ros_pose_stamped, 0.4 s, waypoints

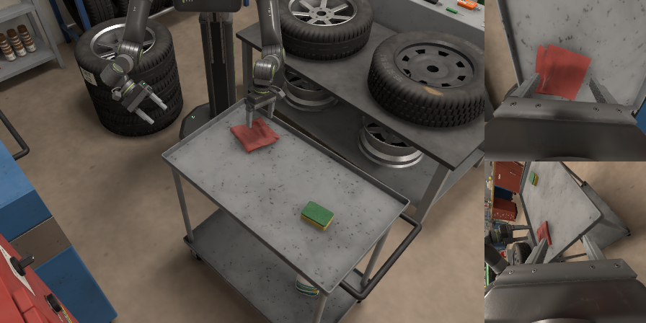R 641 -140 948, 30 73 -62, 26 -68 -68, 70. L 592 241 887, 18 -6 -98, 69 -70 17, 101. Camera 1772 280 2001, -65 -6 -76, -6 100 -3
right_pose: {position: {x: 0.6405, y: -0.1396, z: 0.9482}, orientation: {x: -0.897, y: -0.062, z: -0.192, w: 0.394}}
right_gripper: {position: 0.0701}
left_pose: {position: {x: 0.5923, y: 0.2409, z: 0.8865}, orientation: {x: 0.920, y: 0.380, z: 0.074, w: 0.063}}
left_gripper: {position: 0.1006}

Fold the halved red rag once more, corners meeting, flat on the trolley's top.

right_pose: {position: {x: 0.6411, y: -0.1397, z: 0.9479}, orientation: {x: -0.897, y: -0.062, z: -0.192, w: 0.394}}
left_pose: {position: {x: 0.5688, y: 0.2401, z: 0.8712}, orientation: {x: 0.935, y: 0.347, z: 0.058, w: 0.050}}
left_gripper: {position: 0.0606}
